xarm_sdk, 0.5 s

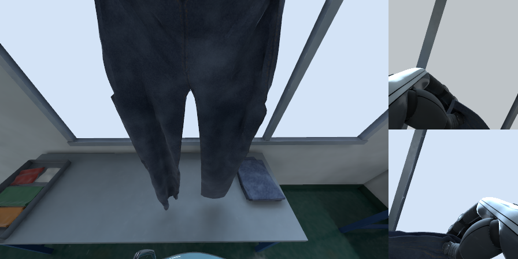R 471 -166 1092, 44 44 -78, 88 -7 46, 0, tips 15 43 122, 21 57 125, 4 56 124. L 470 170 1092, 20 -89 -42, -98 -14 -17, 0, tips 15 -42 122, 20 -55 125, 4 -55 125. Base. Head 0 40. Camera 95 0 1014, 77 0 -64, 0 -100 0
right.set_servo_cartesian([470.8, -165.9, 1092.4, 149.4, -24.5, 99.3])
right.set_gripper_position(0)
right.move_thumb(15.3, 42.6, 121.9)
right.move_index(20.5, 57.3, 125.1)
right.move_middle(4.2, 55.8, 124.2)
left.set_servo_cartesian([470.4, 169.7, 1092.5, -157.3, -63.3, -102.5])
left.set_gripper_position(0)
left.move_thumb(14.9, -42.0, 122.3)
left.move_index(20.0, -55.5, 124.8)
left.move_middle(3.7, -55.1, 124.7)
base.move(0.0, 0.0, 0.0)
head.move(0.0, 40.0)

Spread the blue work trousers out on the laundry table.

right.set_servo_cartesian([470.0, -166.2, 1093.4, 149.3, -24.5, 99.3])
right.move_thumb(18.1, 63.6, 112.0)
right.move_index(19.6, 39.9, 117.6)
right.move_middle(4.7, 49.1, 120.8)
left.set_servo_cartesian([469.6, 170.1, 1093.3, -157.2, -63.2, -102.6])
left.move_thumb(18.1, -64.9, 111.4)
left.move_index(19.7, -38.2, 116.9)
left.move_middle(4.7, -47.5, 121.2)
base.move(0.1, 0.0, 0.0)
